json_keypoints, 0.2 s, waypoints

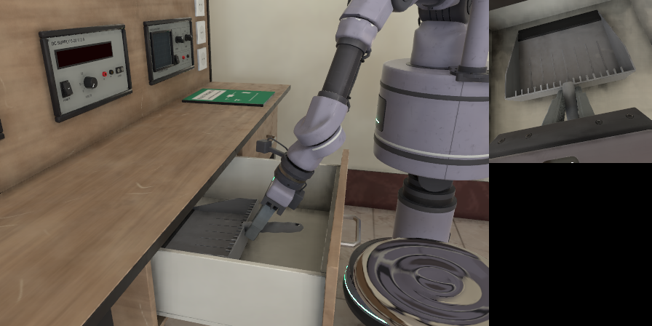R 422 463 626, 49 0 -87, 0 -100 1, 22. Camera 238 1192 1083, 25 -89 -37, -96 -26 -1
{"arm": {"points": [363.4, 463.6, 730.4, 422.1, 483.9, 625.6, 422.2, 442.2, 625.9]}}

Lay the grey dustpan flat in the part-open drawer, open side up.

{"arm": {"points": [362.7, 460.9, 718.8, 422.7, 476.8, 614.9, 422.8, 444.9, 614.9]}}
